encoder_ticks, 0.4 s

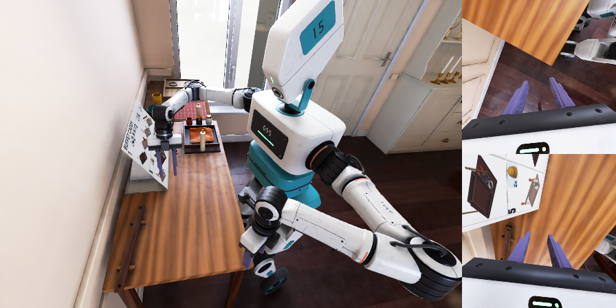R joints 77 54 -75 106 -89 82 154, 469 -196 144, 8 27 -96, -97 24 -1, 45. L joints 116 70 -110 130 -81 88 -12, 341 280 178, 0 0 -100, -94 -33 0, 55. Torso joints 333. Base. Camera 601 499 837, -41 -65 -64, -88 47 9
2928,2664,1200,3251,1032,2984,3799,45,3366,2839,796,3524,1130,3047,1909,55,333,0,0,2048

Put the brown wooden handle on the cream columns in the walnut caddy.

2938,2461,1190,3015,1002,2919,3802,45,3367,2840,796,3523,1133,3048,1907,55,331,0,0,2048
